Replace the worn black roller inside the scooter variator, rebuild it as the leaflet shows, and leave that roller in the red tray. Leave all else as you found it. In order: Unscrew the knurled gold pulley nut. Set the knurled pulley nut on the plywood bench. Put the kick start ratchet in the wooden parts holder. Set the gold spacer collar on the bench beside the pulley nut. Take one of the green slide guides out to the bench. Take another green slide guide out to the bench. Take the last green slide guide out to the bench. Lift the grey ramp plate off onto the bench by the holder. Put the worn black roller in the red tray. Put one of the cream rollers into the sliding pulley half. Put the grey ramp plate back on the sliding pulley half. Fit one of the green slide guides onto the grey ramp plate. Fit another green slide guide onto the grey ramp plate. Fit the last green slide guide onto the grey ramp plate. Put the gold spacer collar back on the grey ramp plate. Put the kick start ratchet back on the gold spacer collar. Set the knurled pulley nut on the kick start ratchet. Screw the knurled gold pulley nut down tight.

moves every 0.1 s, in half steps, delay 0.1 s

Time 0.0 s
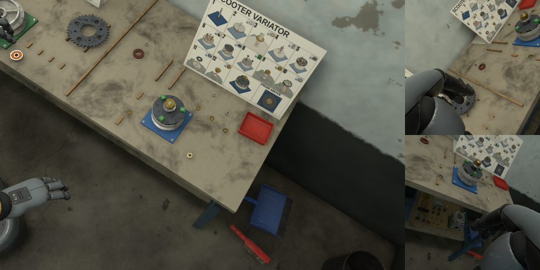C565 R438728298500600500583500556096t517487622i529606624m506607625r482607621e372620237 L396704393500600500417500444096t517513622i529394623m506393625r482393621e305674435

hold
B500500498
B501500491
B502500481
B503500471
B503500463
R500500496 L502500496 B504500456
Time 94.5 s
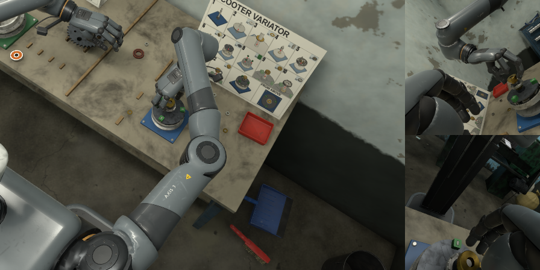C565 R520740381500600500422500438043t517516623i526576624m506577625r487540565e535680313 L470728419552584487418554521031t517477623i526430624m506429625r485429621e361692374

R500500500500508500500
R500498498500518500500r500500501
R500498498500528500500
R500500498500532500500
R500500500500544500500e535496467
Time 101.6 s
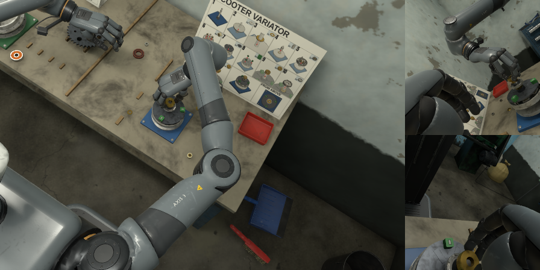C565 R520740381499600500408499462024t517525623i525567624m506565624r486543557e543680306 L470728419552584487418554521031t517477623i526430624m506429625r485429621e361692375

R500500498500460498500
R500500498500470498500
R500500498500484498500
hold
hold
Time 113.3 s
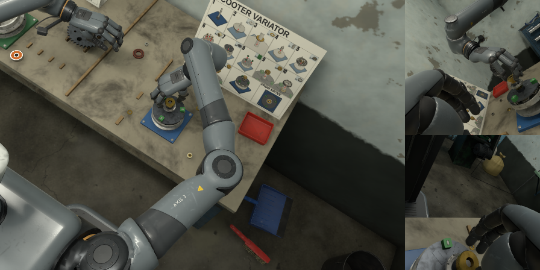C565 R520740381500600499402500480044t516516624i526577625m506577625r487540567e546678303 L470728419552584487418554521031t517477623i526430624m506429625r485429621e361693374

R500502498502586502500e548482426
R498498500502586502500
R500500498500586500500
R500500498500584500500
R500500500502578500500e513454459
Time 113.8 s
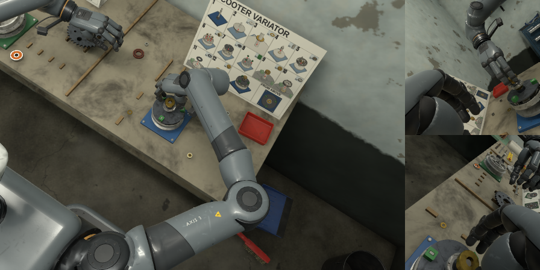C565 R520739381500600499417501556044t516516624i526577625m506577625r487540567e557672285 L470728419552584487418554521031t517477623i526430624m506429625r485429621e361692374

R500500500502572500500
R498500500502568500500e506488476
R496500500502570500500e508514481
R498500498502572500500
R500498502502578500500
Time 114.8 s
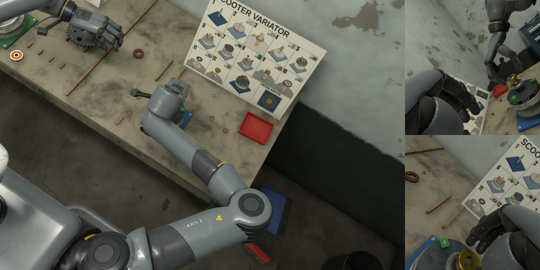C565 R520739380499600500547500588044t516516624i526577625m506577625r487540567e558674283 L470728419552584487418554521031t517477623i526430624m506429625r485429621e361693374

R500500500498580498500e467518562
R498500500498570500500e465516557
R498500500498554500500
R500502498498536498500
R500500498498518498500
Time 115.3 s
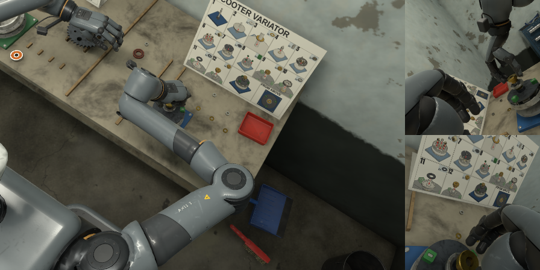C565 R519739381499600501592501539044t516516624i526577625m506577625r487540567e550678297 L470728419552584487418554521031t517477623i526430624m506429625r485429621e361692374

hold
hold
Rt501502500i500498500m500499500
Rt501506500i499494500m500495500
hold
Rt500505500i499493500m500495500
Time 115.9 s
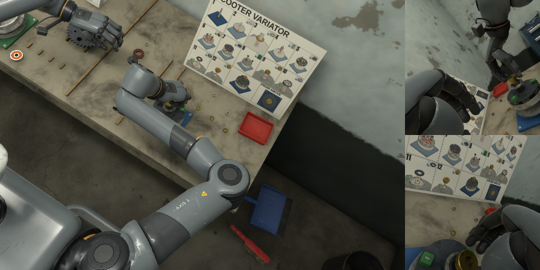C565 R519739380500600500595500532041t517518624i526575625m506576625r487540567e549679299 L470728419552584487418554521031t517477623i526430624m506429625r485429621e361692374

Rt500505500i499493500m500495500
Rt500505500i499493500m500495500
Rt500505500i500498500m500495500
Rt500500499i500498499m500495500
Rm500495500
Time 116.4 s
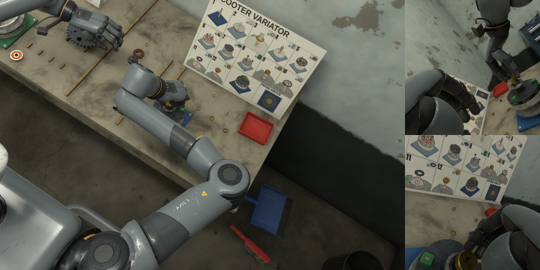C565 R519739381500600500595500532027t517524624i525568626m506568625r487540567e549679299 L470728419552584487418554521031t517477623i526430624m506429625r485429621e361692374

R500500500500494500500t500504499i500495499m500499499
R500500500500484500500t501510499i499493499m500498499r500500499
R498500500500468500500t501514497i499492498m500497498r500500497
R498500500500456500500t501512497
R500500500500448502500i499492498m500496498r500500497e525482462
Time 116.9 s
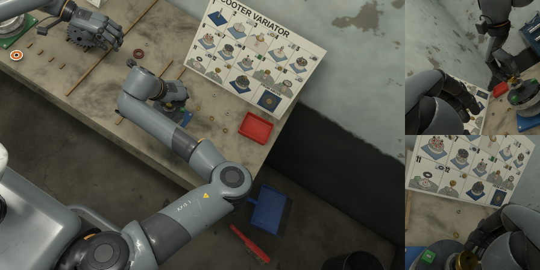C565 R519739381500600500590500544025t517525624i525567625m506566625r487540566e551678297 L470728419552584487418554521031t517477623i526430624m506429625r485429621e361692374

R500500498500444502500t502512497i499491498m500495498r500500497
R500500498502442500500t502514497i499490498r500500497
R500500498502440500500m500495498r500500497
R500500498500440502500r500500497
R500500500500440502500e515482463
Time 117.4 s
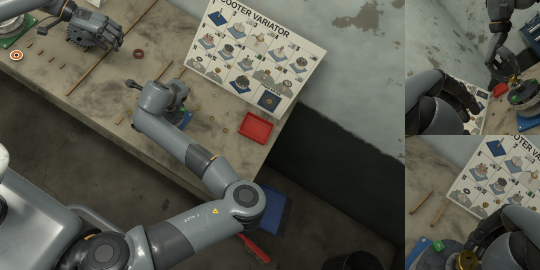C565 R520739381500600500556500583024t516526623i525567625m506566624r487540561e557675285 L470728419552584487418554521031t517477623i526430624m506429625r485429621e361693374

R498500500500442500500r500501498
R498500500500442500500
R500502500500442502500
R500500500500440502500r500501499
R500500500500440500500
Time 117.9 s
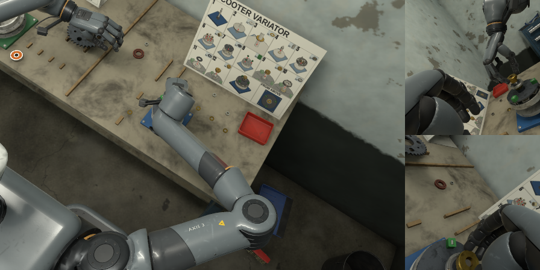C565 R520739381500600500503500600024t516526623i525567625m506566624r487541558e560671278 L470728419552584487418554521031t517477623i526430624m506429625r485429621e361692374

R500500500500440500500
R500500498500440500500
R500500498500440500500
R500500500500440500500
R500500500500440500500
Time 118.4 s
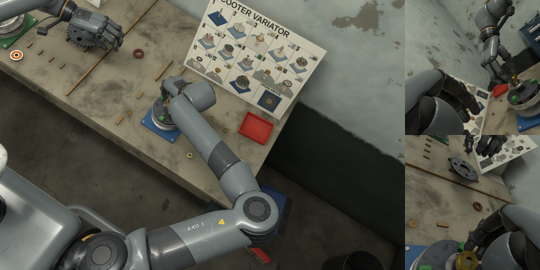C565 R520739381500600500449500586024t516526623i525567625m506566624r487542557e559665279 L470728419552584487418554521031t517477623i526430624m506429625r485429621e361692374

R500500498500440500500
R498500498500440500500
R498500498500440500500
R500500500500440500500e478520546
R500502500500440500500t503514497m500495499r500501499
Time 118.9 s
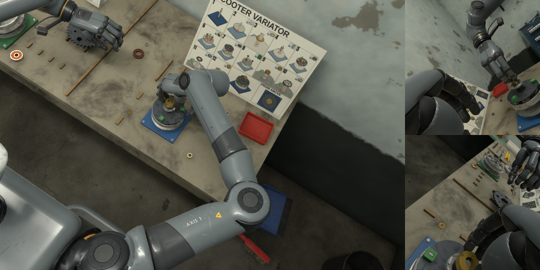C565 R520739381500600500411500546024t516526623i525567625m506566624r487542557e557673287 L470728419552584487418554521031t517477623i526430624m506429625r485429621e361692374

R498500500500440500500
R500502498500440500500
R500502498500440498500
R500502500498440498500e457502555
R500502500498440498500e453500554
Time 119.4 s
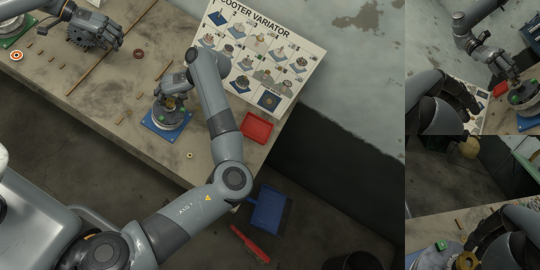C565 R520739381499600501400499491024t517525624i525567625m506565624r486543556e549678300 L470728419552584487418554521031t517477623i526430624m506429625r485429621e361693374

R500500498500444498500e458502547
R500500498500448500500e459500541
R500502498500458500500
R500502500500468498500
R500502500500482498500
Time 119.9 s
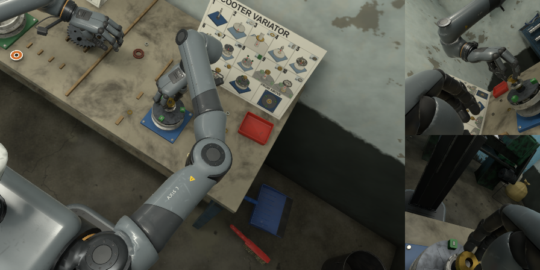C565 R520739381499600500417499445024t517525624i525566625m506565624r486543556e538678312 L470728419552584487418554521031t517477623i526430624m506429625r485429621e361692374

R500500498500494498500
hold
hold
Rt502514497i499492498m500496499
Rt501506499i500496499m500498499
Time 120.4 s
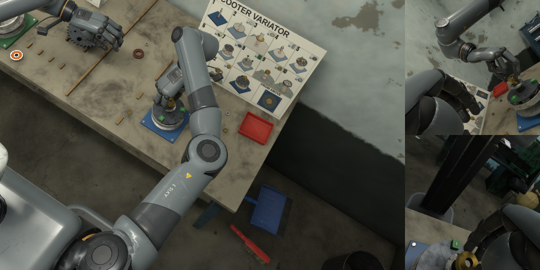C565 R519739381500600500422500438024t517525624i525566625m506565624r486543556e536678313 L470728419552584487418554521031t517477623i526430624m506429625r485429621e361692374

Rt500499500i500501500m500501500
Rt500499500
Rt500499500i500502500m500502500
Rt500498500i500502500m500502500
Rt500496500i500504500m500504500
Rt500491499i501510499m500510500r500498504
R500500500t500494500i501508499r500497506
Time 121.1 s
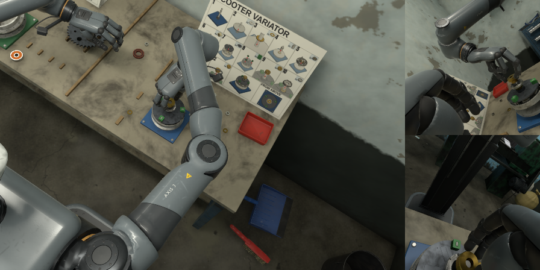C565 R520739381500600500421500438031t516521624i526570625m506568624r486543556e536678313 L470728419552584487418554521031t517477623i526430624m506429625r485429621e361692374

Rt500498500r500498507
Ri500501500r500499506
R500502500500508500500r500500504
R500506500500520500500r500500503
R500504498500526500500
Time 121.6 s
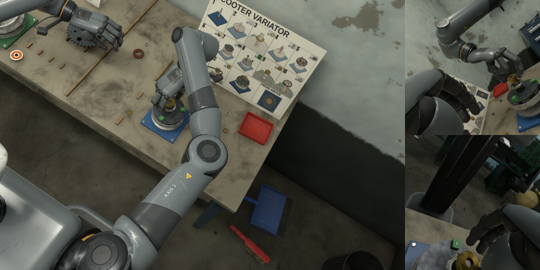C565 R520740381500600500420500440044t517516624i526577625m506577624r487540565e536678313 L470728419552584487418554521031t517477623i526430624m506429625r485429621e361692374

R500500500500530500500
R500498500500542500500
R502500500500556500500e544494455
R502500498500568500500e551488444
R500498498500576502500e551488436
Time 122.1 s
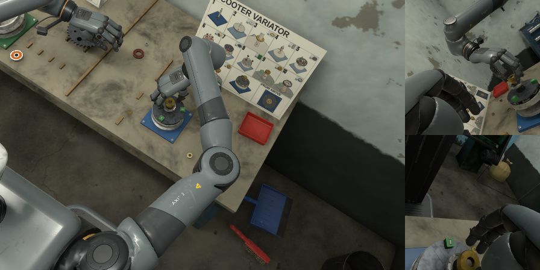C565 R520740381500600500404500472044t517517624i526577625m506577624r487540566e544678305 L470728419552584487418554521031t517477623i526430624m506429625r485429621e361693374

R500500498502578502500e547486434
R500502498502578500500e541482435
R500500500500578500500e535474439
R500498500500578502500e527466444
R500498500502576500500
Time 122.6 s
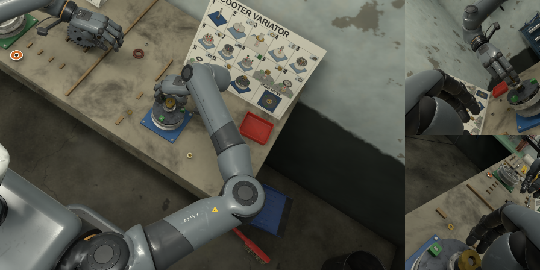C565 R520741381500600499410501543044t517517624i526577625m506577624r487540566e556673289 L470728419552584487418554521031t517477623i526430624m506429625r485429621e361693374

R500502498502574498500
R500498498502572500500
R498500498502568500500e508488475
R496500500502566500500e510532477
R498500500502570500500e510554481
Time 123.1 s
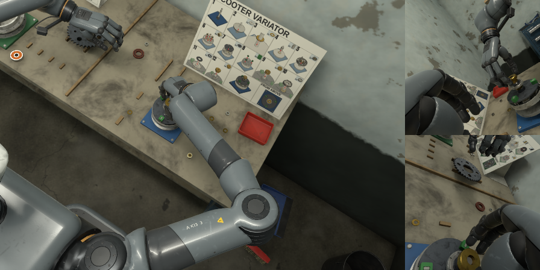C565 R520740381500600499457501590044t517517624i526577625m506577624r487540566e559665279 L470728419552584487418554521031t517477623i526430624m506429625r485429621e361693374

R502500500500576500500
R502498502502574500500
R500502502502566498500
R498500502500550498500
R500500500500534498500
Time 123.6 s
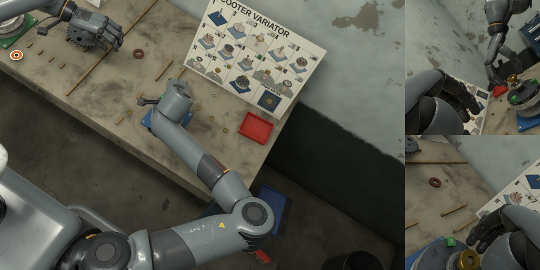C565 R520740380499600500521500598044t517517624i526577625m506577624r487540566e560676278 L470728419552584487418554521031t517477623i526430624m506429625r485429621e361692374

R502500500500518498500
R500500500500506500500
hold
hold
Rt500504500i500497500m500497500
Rt500505500i500495500m500495500
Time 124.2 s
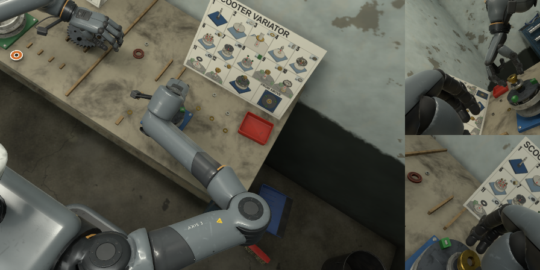C565 R520740381499600501537500593044t517517624i526577625m506577624r487540566e559678281 L470728419552584487418554521031t517477623i526430624m506429625r485429621e361692374

Rt500505500
Rt500505500i500495500m500495500
Rt500504500i500495500m500495500
Rt500504500i500495500m500495500
Rt500505500i500495500m500495500
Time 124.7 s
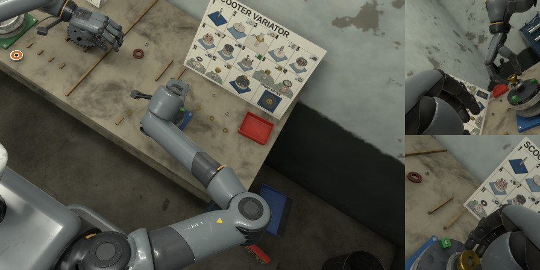C565 R520740381500600500537500593029t517524624i526569625m506569624r487540566e559677281 L470728419552584487418554521031t517477623i526430624m506429625r485429621e361692374

Rt500500499i500499500m500495500
Rt500503499i500499499m500499499
Rt501508498i500496499m500498499r500500499
Rt501513497i500494498m500497498r500500497
Rt501510498i500495499
Rr500500497
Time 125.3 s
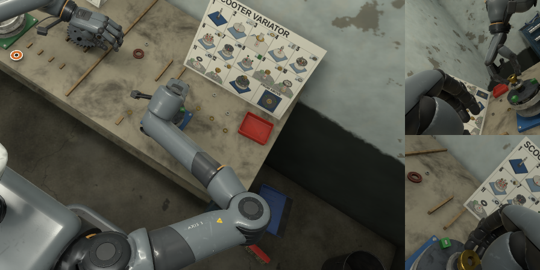C565 R520740381500600500537500593025t517525623i525568624m506567624r487540565e559678281 L470728419552584487418554521031t517477623i526430624m506429625r485429621e361692374

Rm500496499r500500497
R500496500r500500497
R500494500t501510498r500500497
R500490500r500500497
R500488498i500495499e500486504
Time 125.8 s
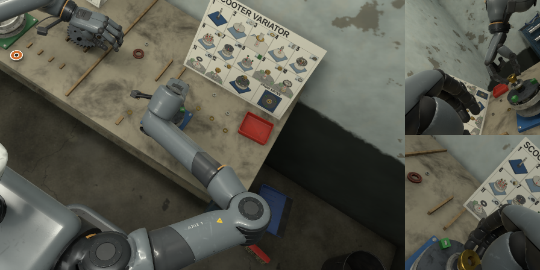C565 R520740381500600500537500593025t516526623i525568624m506567624r487540561e559677281 L470728419552584487418554521031t517477623i526430624m506429625r485429621e361692374

R500488498i500494499m500495498r500501498
R500488500
R500486500t502512498r500501499
R500486500t502512497i499493498m500495498r500501499
R498488500r500501499
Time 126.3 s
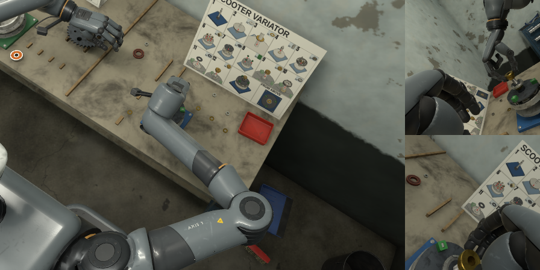C565 R520737381500600501537500593025t516526623i525568625m506567624r487541558e559675281 L470728419552584487418554521031t517477623i526430624m506429625r485429621e361692374

R498490500t501512497r500501499
R500492498
hold
hold
hold
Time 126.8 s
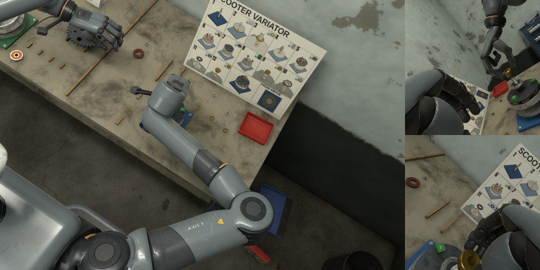C565 R520734380500600501537500593024t516526623i525567624m506567624r486542557e559674280 L470728419552584487418554521031t517477623i526430624m506429625r485429621e361692374

R510498495498500500500 Le498508502
R523498488
R536496479
R546496472500498500500
R557506462
R565512459
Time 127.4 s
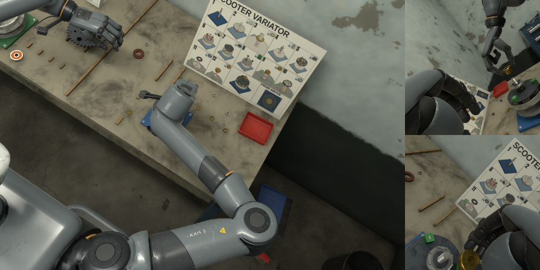C565 R527734376500600500536500593024t516526623i525567624m506567624r486542557e561673274 L470728419552584487418554521031t517477623i526430624m506429625r485429621e361693375

R568516457e507486440
R570520457e505484442
R567524461
R565530461
R563534461
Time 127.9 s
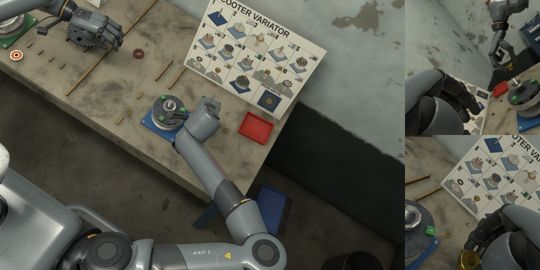C565 R545739365500600500536500593024t516526623i525567624m506567624r486542557e563671258 L470728419552584487418554521031t517477623i526430624m506429625r485429621e361693374

R561536463
R561536463
R563538461
R563538461
R561538463
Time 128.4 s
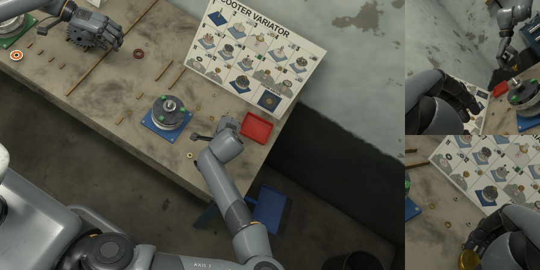C565 R562749355500600499536501593024t516526623i525567624m506567624r486542557e562671247 L470728419552584487418554521031t517477623i526430624m506429625r485429621e361693374

R557540464
R551544468
R536548477e500510498
R519548485e502514506
R509540493
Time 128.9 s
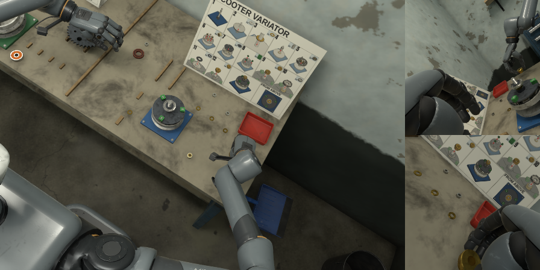C565 R576761346499600499536501593024t516526623i525567624m506567624r486542557e562673243 L470728419552584487418554521031t517477623i526430624m506429625r485429621e361693374

R502528498
R500516500
hold
hold
hold
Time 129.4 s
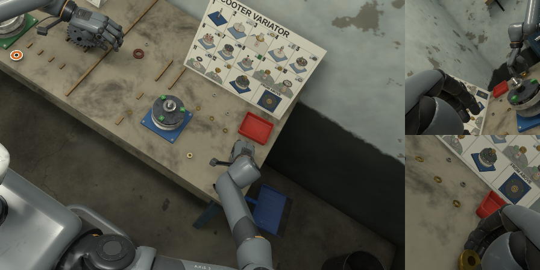C565 R578767345500600499536501593024t516526623i525567624m506567624r486542557e562676244 L470728419552584487418554521031t517477623i526430624m506429625r485429621e361693374

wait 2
R500502500
hold
R498502500
R498502500
R500502500
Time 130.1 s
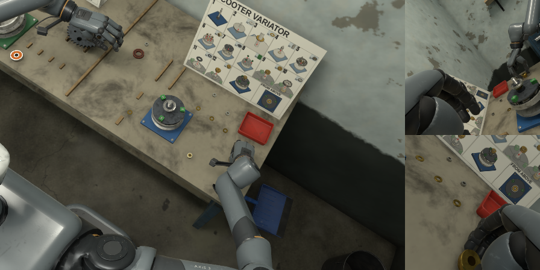C565 R577768345500600499536501593024t516526623i525567624m506567624r486542557e562676245 L470728419552584487418554521031t517477623i526430624m506429625r485429621e361693374

R500502500
hold
R500502500
hold
R500502500
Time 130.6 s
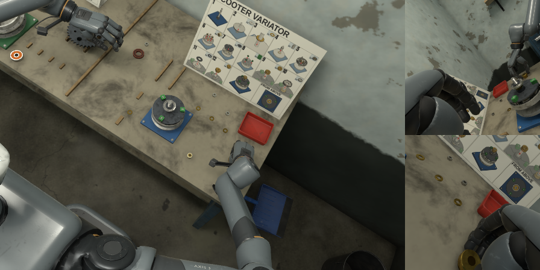C565 R578769345500600499536501593024t516526623i525567624m506567624r486542557e562677245 L470728419552584487418554521031t517477623i526430624m506429625r485429621e361693374

hold
R500504500
hold
R500500500
hold
R500500500
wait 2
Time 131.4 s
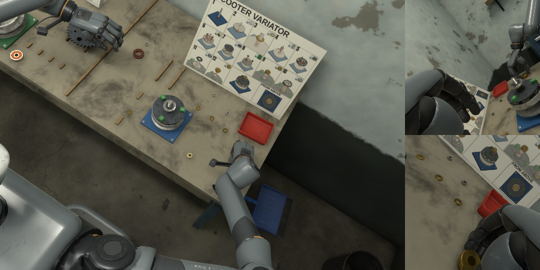C565 R578769345500600500536501593024t516526623i525567624m506567624r486542557e562677245 L470728419552584487418554521031t517477623i526430624m506429625r485429621e361693374

hold
Rt502509498i500495499m500496499
Rt501503500i500498500m500499500
Rt500499500i500501500m500501500
Rt500499500i500501500m500501500
Rt500499500i500502500m500502500
Rt500498500i500503500m500503500
Rt500494500i501506500m500506500r500499502
Rt500489500i501511500m500511500r500499505
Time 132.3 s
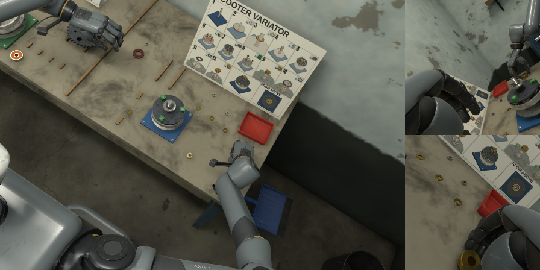C565 R577769345500600499536501593029t516523624i526570625m506569624r486542557e562677245 L470728419552584487418554521031t517477623i526430624m506429625r485429621e361693374

Rt500488500i501511500m500512500r500499505
Rt500492500i501508500r500499506
Rr500499505
Rr500499504
hold
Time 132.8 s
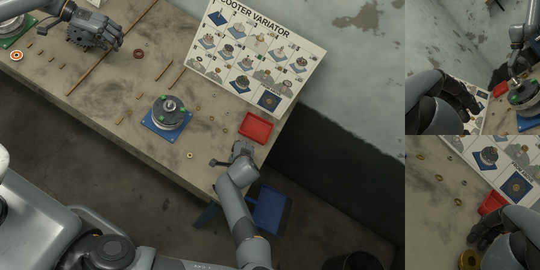C565 R578769345500600499536501593055t516511624i527582625m506582624r487540564e562677245 L470728419552584487418554521031t517477623i526430624m506429625r485429621e361693374

Rr500500501
Rr500500501
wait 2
R500488500
R498474502
R496460504
R492450505
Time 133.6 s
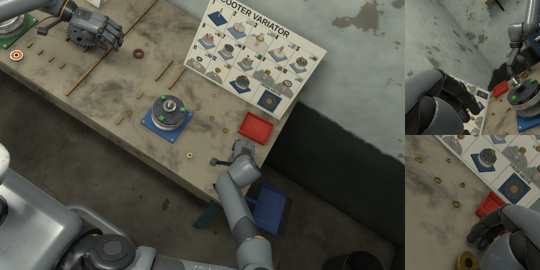C565 R577766346500600500536500593056t516510624i527583625m506583624r487540567e562675244 L470728419552584487418554521031t517477623i526430624m506429625r485429621e361693374

R477446514
R460448523500500498500
R449452530
R443456536500500500500
R439458537
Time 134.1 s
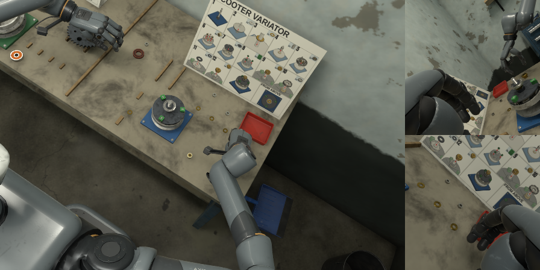C565 R570753350501600500536500593056t516510624i527583625m506583624r487540567e562671244 L470728419552584487418554521031t517477623i526430624m506429625r485429621e361693375

R441460535
R441458535
R439460535e503492534
R439462537
R439464537
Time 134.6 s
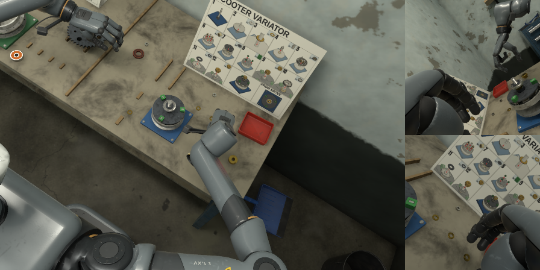C565 R553742360500600500536500593056t516510624i527583625m506583624r487540567e563670251 L470728419552584487418554521031t517477623i526430624m506429625r485429621e361693374

R437472539
R433478541
R433484541
R431488541e493504562
R433490541
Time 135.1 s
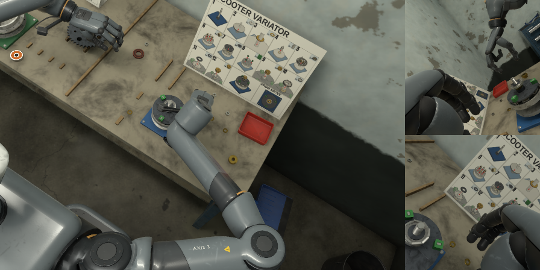C565 R536735371500600500536500593056t516510624i527583625m506583624r487540567e563672265 L470728419552584487418554521031t517477623i526430624m506429625r485429621e361693374

R437496539
R449506530
R464516521
R479520510
R490520503
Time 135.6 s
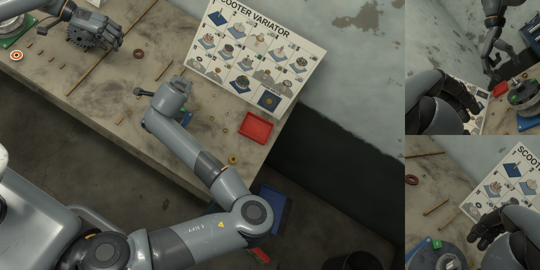C565 R521735380500600500536500593056t516510624i527583625m506583624r487540567e559675280 L470728419552584487418554521031t517477623i526430624m506429625r485429621e361693374

R498512502
hold
hold
hold
R500504498
R500508498
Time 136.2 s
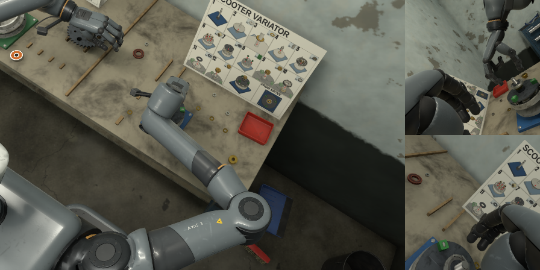C565 R520738381500600500536500593056t516510624i527583625m506583624r487540567e559677281 L470728419552584487418554521031t517477623i526430624m506429625r485429621e361693374

R500514498
R500518500
R502522500
R502522500
R500522500
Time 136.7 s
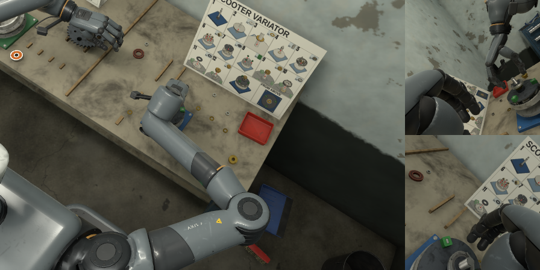C565 R520742381500600500536500593056t516510624i527583625m506583624r487540567e559679281 L470728419552584487418554521031t517477623i526430624m506429625r485429621e361693374

R500520500
R500514498
R500508500
R500504500
hold
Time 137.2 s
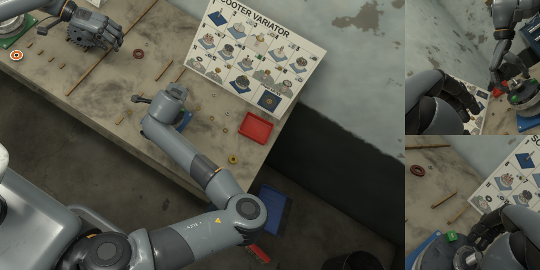C565 R520746381500600500536500593056t516510624i527583625m506583624r487540567e558682281 L470728419552584487418554521031t517477623i526430624m506429625r485429621e361693374

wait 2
Rt500505500i500495500m500495500
hold
Rt500505500i500495500
Rt500504500i500495500m500496500
Rt500504500i500495500m500496500
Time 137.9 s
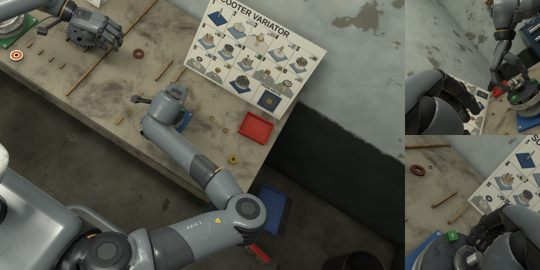C565 R520747381500600500536500593047t516515624i526578625m506578624r487540567e558682281 L470728419552584487418554521031t517477623i526430624m506429625r485429621e361693374

Rt500504500i500495500m500496500
Rt500504500i500495500m500496500
Rt500504500i500500501m500496500
Rt500499500i500501500m500496500
Rm500499501
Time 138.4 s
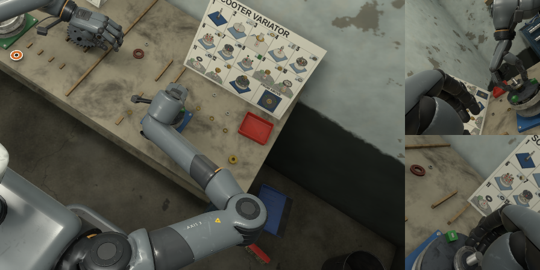C565 R520747381500600500536500593037t516519624i526573625m506573624r487540567e558682281 L470728419552584487418554521031t517477623i526430624m506429625r485429621e361693374

Rt501505499i500496499m500499500
Rt501509499i499494499m500497499r500500497
Rt501506499i500496499m500498499
Rt500507499i500496499m500498499r500500497
R500498500i500495499r500500497
